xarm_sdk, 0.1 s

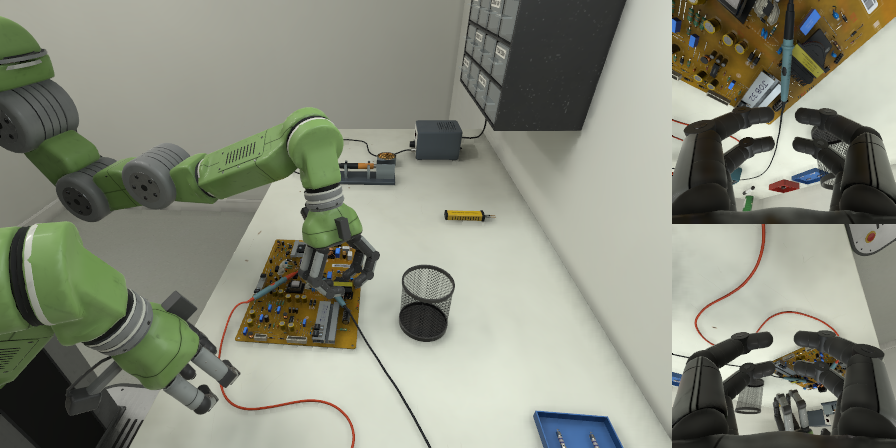R 511 -137 86, 23 30 -93, -79 61 0, 20, tips 18 -18 130, 18 18 131, -18 18 131, -18 -18 131. L 666 49 64, 19 -25 -95, 78 62 0, 20, tips 18 18 130, 18 -18 131, -18 -18 131, -18 18 131. Camera 720 -398 504, -12 82 -56, 99 11 -4
right.set_servo_cartesian([510.7, -137.5, 86.4, -180.0, 22.1, -127.6])
right.set_gripper_position(134)
right.move_thumb(18.4, -18.0, 130.4)
right.move_index(18.4, 17.8, 130.6)
right.move_middle(-18.4, 17.8, 130.6)
right.move_ring(-18.4, -17.8, 130.6)
left.set_servo_cartesian([666.3, 49.5, 64.1, -179.8, 18.1, 128.4])
left.set_gripper_position(133)
left.move_thumb(18.4, 18.0, 130.2)
left.move_index(18.4, -17.7, 130.6)
left.move_middle(-18.4, -17.7, 130.6)
left.move_ring(-18.4, 17.7, 130.6)

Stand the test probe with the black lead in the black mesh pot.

right.set_servo_cartesian([511.1, -137.6, 85.9, -180.0, 22.1, -127.6])
right.set_gripper_position(136)
right.move_thumb(18.4, -18.2, 130.5)
right.move_index(18.4, 18.5, 130.3)
right.move_middle(-18.4, 18.5, 130.3)
right.move_ring(-18.4, -18.5, 130.3)
left.set_servo_cartesian([666.6, 48.7, 61.3, -179.7, 18.1, 127.9])
left.move_thumb(18.4, 17.8, 130.0)
left.move_index(18.4, -18.0, 130.2)
left.move_middle(-18.4, -18.0, 130.2)
left.move_ring(-18.4, 18.0, 130.2)
